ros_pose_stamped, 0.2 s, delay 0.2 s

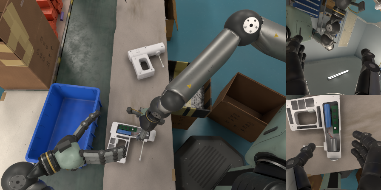R 458 247 846, 18 22 -96, 56 -83 -9, 83, tips 0 -51 145, 23 50 147, 0 50 147, -23 50 147. L 461 383 1120, -20 -96 -21, 97 -17 -17, 126, tips 0 76 145, 23 -74 147, 0 -74 147, -23 -74 147. Camera 293 411 1686, 29 -30 -91, -70 -71 1
right_pose: {position: {x: 0.4577, y: 0.2471, z: 0.8464}, orientation: {x: -0.948, y: -0.282, z: -0.121, w: 0.082}}
right_gripper: {position: 0.0834}
right_thumb: {thumb_x: 0.0000, thumb_y: -0.0512, thumb_z: 0.1450}
right_index: {index_x: 0.0230, index_y: 0.0499, index_z: 0.1467}
right_middle: {middle_x: 0.0000, middle_y: 0.0499, middle_z: 0.1467}
right_ring: {ring_x: -0.0230, ring_y: 0.0499, ring_z: 0.1467}
left_pose: {position: {x: 0.4610, y: 0.3831, z: 1.1204}, orientation: {x: 0.558, y: 0.540, z: -0.523, w: 0.351}}
left_gripper: {position: 0.1261}
left_thumb: {thumb_x: 0.0000, thumb_y: 0.0757, thumb_z: 0.1449}
left_index: {index_x: 0.0230, index_y: -0.0741, index_z: 0.1465}
left_middle: {middle_x: 0.0000, middle_y: -0.0741, middle_z: 0.1465}
left_ring: {ring_x: -0.0230, ring_y: -0.0741, ring_z: 0.1465}

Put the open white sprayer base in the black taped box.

right_pose: {position: {x: 0.4604, y: 0.2561, z: 0.8167}, orientation: {x: -0.948, y: -0.285, z: -0.121, w: 0.076}}
right_gripper: {position: 0.0838}
right_thumb: {thumb_x: 0.0000, thumb_y: -0.0514, thumb_z: 0.1449}
right_index: {index_x: 0.0230, index_y: 0.0503, index_z: 0.1467}
right_middle: {middle_x: 0.0000, middle_y: 0.0503, middle_z: 0.1467}
right_ring: {ring_x: -0.0230, ring_y: 0.0503, ring_z: 0.1467}
left_pose: {position: {x: 0.4613, y: 0.3833, z: 1.1203}, orientation: {x: 0.558, y: 0.540, z: -0.523, w: 0.351}}
